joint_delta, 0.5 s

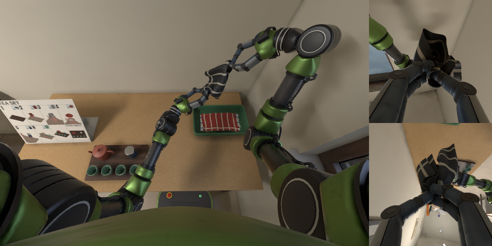R joints 16 35 124 52 -100 -154, 563 -172 1290, 11 68 -72, -95 -13 -27, 0, tips 0 -4 140, 12 8 144, -12 7 144. L joints -22 -6 108 -53 9 -17, 529 -82 1160, 27 -87 41, 96 29 -2, 0, tips 0 6 145, 12 -3 147, -12 -5 147. Torso joints 667. Base. Camera 99 1 1655, 48 1 -88, 2 -100 0

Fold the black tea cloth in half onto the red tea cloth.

R509427541442585464500t500518489i500482491m500484492 L454475617552251324500t500470479i500526485m500524486 B500500500
